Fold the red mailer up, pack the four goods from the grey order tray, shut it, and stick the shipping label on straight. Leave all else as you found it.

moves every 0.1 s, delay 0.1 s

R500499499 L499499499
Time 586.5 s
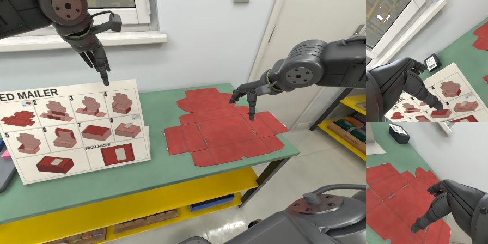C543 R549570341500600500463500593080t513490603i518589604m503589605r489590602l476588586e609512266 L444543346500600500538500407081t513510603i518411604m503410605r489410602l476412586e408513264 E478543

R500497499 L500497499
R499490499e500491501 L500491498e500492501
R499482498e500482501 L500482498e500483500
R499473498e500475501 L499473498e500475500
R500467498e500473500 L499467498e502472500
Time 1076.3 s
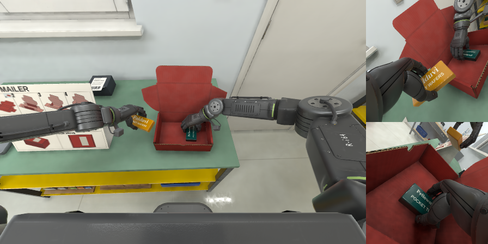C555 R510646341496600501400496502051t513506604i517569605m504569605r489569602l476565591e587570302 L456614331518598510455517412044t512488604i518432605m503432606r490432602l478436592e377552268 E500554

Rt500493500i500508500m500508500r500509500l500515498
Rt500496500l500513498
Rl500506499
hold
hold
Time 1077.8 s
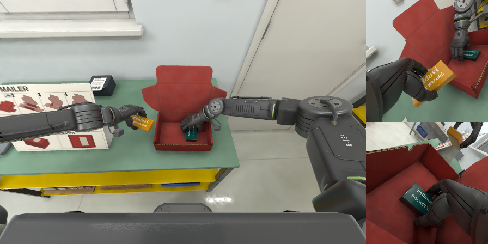C555 R511647340496600500400496502064t513501604i517578605m503578605r489578602l476580590e588570301 L455614331518598510455517412044t512488604i517432605m503432606r490432602l478436592e377552268 E500554

R501482498
R501469498e506480502
R501460498
R502456497500501500500
R505457496499503499500 L502499499500501501500
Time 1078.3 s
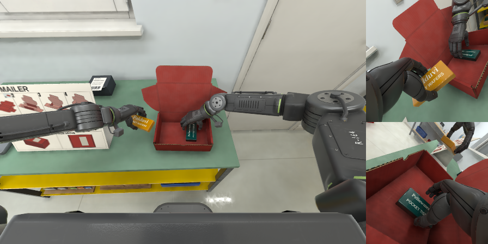C555 R511638340496600501400496502064t513501604i517578605m503578605r489578602l476580590e590564302 L456614331518598510455517412044t512488604i517432605m503432606r490432602l478436592e377552268 E500554

R511462494499509498500e515469494 L509500501499506504500
R517468492499515498500 L517502503498512507500
R522473490500520498500 L524503505497517509500
R523477489499522498500 L526504505496519510500
R523482490499522499500e517469485 L526503505496519510500
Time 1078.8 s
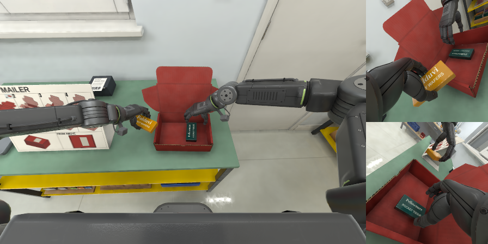C555 R516624338499600501401499517064t513501604i517578605m503578605r489578602l476580590e597552298 L460616332512599506445512418044t512488604i517432605m503432606r490432602l478436592e380550274 E500554

R521488491499522499500 L526503504497519510500
R520492492499521500500e515487485 L525503503498519508500
R520493493500522500500e518499483 L523502502499520505500
R520494493500522500500 L522503502499521502500e521493521
R520494494500522500500 L521502502500522501500e518500518
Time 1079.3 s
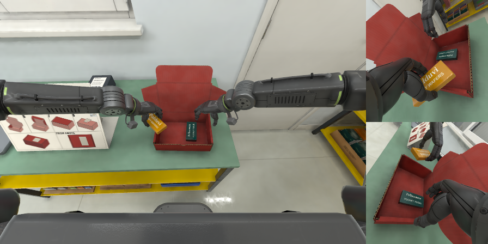C555 R525617334500600500412500547064t513501604i517578605m503578605r489578602l476580590e605542291 L470616334500600500423500436044t512488604i517432605m503432606r490432602l478436592e391542288 E500554

R520495494500522502500 L521503502500522500500
R521496495501521504500 L522504502501522500500
R523496495502520506500 L522506503501522499500
R525496494503519508500 L522508504500522499500
R525496494504519510500 L522513505500522499500
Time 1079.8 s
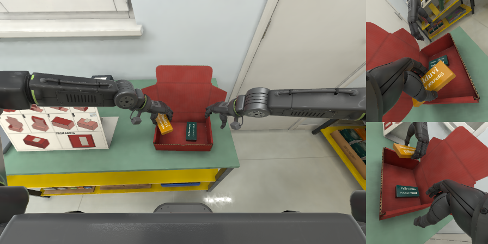C555 R534615333496600501431496573064t513501604i517578605m503578605r489578602l476580590e613546282 L479618335499600500407499464044t512488604i517432605m503432606r490432602l478436592e398543295 E500554

R524496494504518510500 L523519506500522500500
R521496495504516509500 L522524506501521500500
R516497496503512507500 L521528506501519500500
R509498497502507504500 L515535505501514499500e523530511
L509540504
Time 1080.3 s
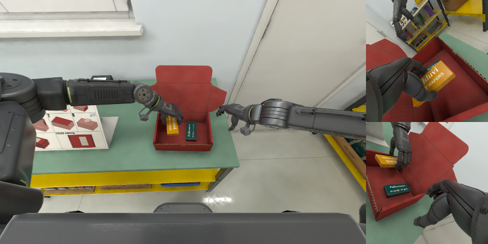C555 R543614331484598509453484587064t513501604i517578605m503578605r489578602l476580590e622552268 L488627338499600500400499495044t512488604i517432605m503432606r490432602l478436592e407555302 E500554

L503541502r500503500l499500500
L500537500
L498528499
R500499499 L498520499
L499513499
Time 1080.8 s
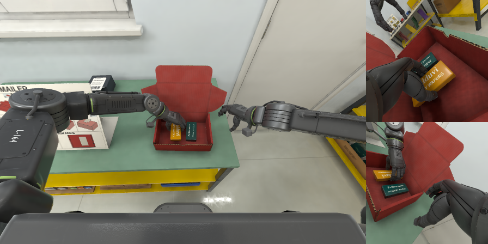C555 R544613331483598510455483588064t513501604i517578605m503578605r489578602l476580590e622552267 L491643339500600500400500502044t512488604i517432605m503432606r489432602l477437592e413566304 E500554

L500508499
hold
hold
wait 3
R498500499
hold
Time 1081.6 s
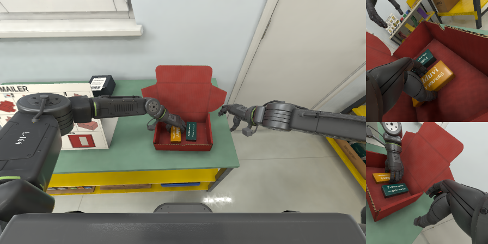C555 R544613331483598510455483588064t513501604i517578605m503578605r489578602l476580590e622552267 L491646340500600501400500502044t512488604i517432605m503432606r489432602l477437592e414569303 E500554

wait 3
Lt501488499i500507500m500503500r500502500
Lt500499500i500501500m500501500r500501500
Lt500501500i500499500m500499500r500499500l500499500
Lt500501500i500498500m500498500r500498500l500498500
Lt500501500i500498500m500497500r500497500l500497500
L499500499t500502500i500497500m500497500r500497500l500497500
Lt500509500i500492500m500493500r500492500l499486499
Lt500507500i500494500m500495500r500494500l499485498
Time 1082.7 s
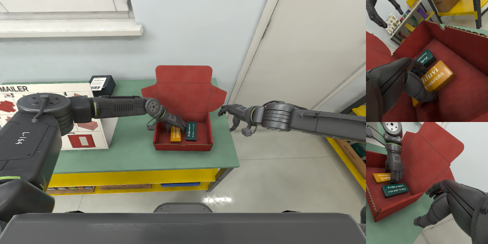C555 R544614331483598510455483588064t513501604i517578605m503578605r489578602l476580590e622552267 L490647340500600501400500502050t512491605i517429605m503428606r489429602l477434592e414569303 E500554

Li500497500l500490498
Ll501499499
hold
Ll500501500
Ll500502501
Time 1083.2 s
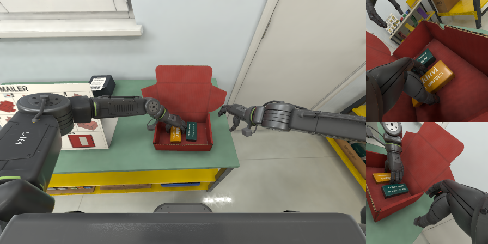C555 R544614331483598510455483588064t513501604i517578605m503578605r489578602l476580590e622552267 L490647340500600500400500502062t512498605i517423605m503424606r489423602l477422590e414569303 E500554

Lt500499500
hold
Ll500499500
L500498499
L500491499
L500482498e498487502
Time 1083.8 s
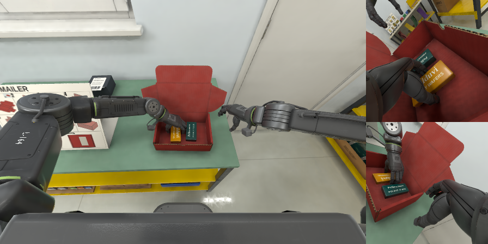C555 R544614331483598510455483588064t513501604i517578605m503578605r489578602l476580590e622552267 L490647340500600500400500502062t512498605i517423605m503424606r489423602l477422591e414569303 E500554

L499468498
L499457497
L496452497499497500500
L491453495499494500500e484468495
L481459492499489500500
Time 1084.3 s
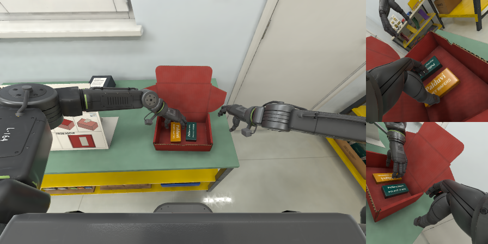C555 R544614331483598510455483588064t513501604i517578605m503578605r489578602l476580590e622552267 L490634339500600501400500501062t512498605i517423605m503424606r489423602l477422591e411560303 E500554

L473464489500484500500
L466471489500480500500
L463477489500479500500
L462484490499478500500e469479472
L462489490499478500500
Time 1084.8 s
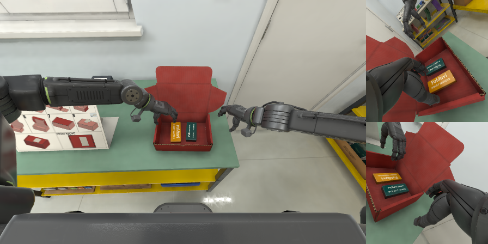C555 R544614331483598510455483588064t513501604i517578605m503578605r489578602l476580590e622552267 L479620336500600501402500478062t512498605i517423605m503424606r489423602l477422591e398547296 E500554

L462491490499479500500
L462493491500479500500e472500468
L467494492500482500500
L474495494500486500500
L484496496
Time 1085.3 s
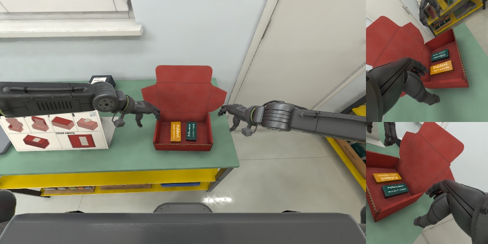C555 R544614331483598510455483588064t513501604i517578605m503578605r489578602l476580590e622552267 L463615332500600501414500449062t512498605i517423605m503424606r489423602l477422591e386543282 E500554

R500500500 L493498498500496501500
hold
hold
L500500499500500500500
hold
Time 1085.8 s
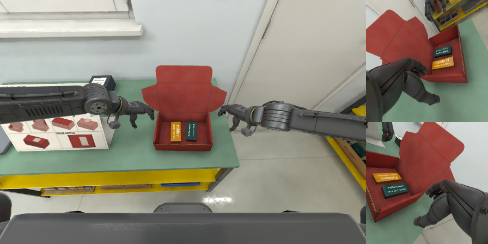C555 R544614331483598510455483588064t513501604i517578605m503578605r489578602l476580590e622552267 L459614331500600500418500443062t512498605i517423605m503424606r489423602l477422591e383544279 E500554

B498503500
B493513502
L499499498 B487527505
B481539507
B476547508
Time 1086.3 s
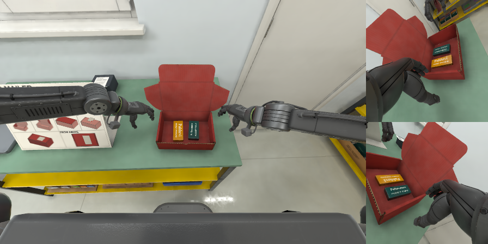C555 R542614331482598510455483588064t513501604i517578605m503578605r489578602l476580590e620552266 L458614331499600500418499443062t512498605i517423605m503424606r489423602l477422591e380544277 E500554

B475550508
B476548508
B480541507
B485530505
B492515503
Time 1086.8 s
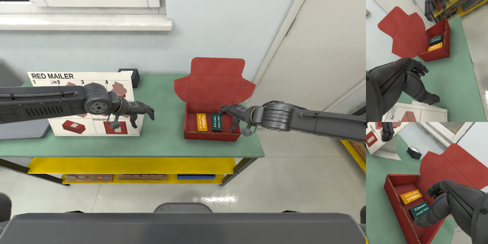C555 R544613331483598511455483588064t513501604i517578605m503578605r489578602l476580590e624552268 L460614332500600501418500443062t512498605i517423605m503424606r489423602l477422591e384544280 E500554

B498506501
B501506500
B501512500
B500519500
B500526500
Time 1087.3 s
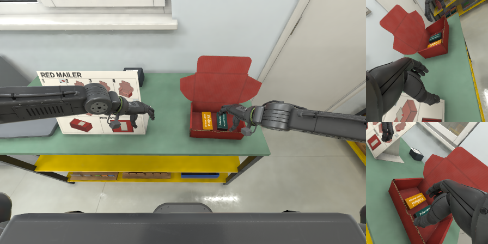C555 R543614331482598510455483588064t513501604i517578605m503578605r489578602l476580590e620552267 L459614331499600500418499443062t512498605i517423605m503424606r489423602l477422591e381544279 E500554

B500532500
B500537499
B500542499
B501548499
B501553500
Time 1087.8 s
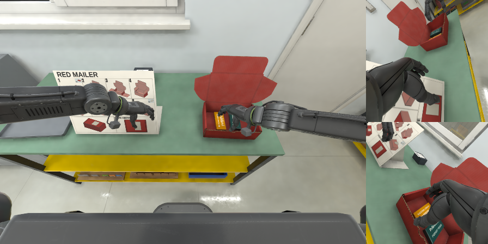C555 R543614331483598510455483588064t513501604i517578605m503578605r489578602l476580590e622552267 L459614331500600500418500443062t512498605i517423605m503424606r489423602l477422591e383544279 E500554

B501557500
B500560500
B500564499
B501567499
B501569499
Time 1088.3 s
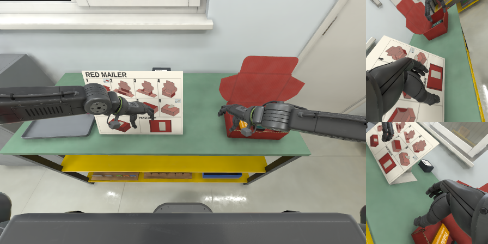C555 R543614331483598510455483588064t513501604i517578605m503578605r489578602l476580590e622552267 L459614331500600500418500443062t512498605i517423605m503424606r489423602l477422591e383544279 E500554

B500570500
B500571500
B501572499
B501572499
B501571499
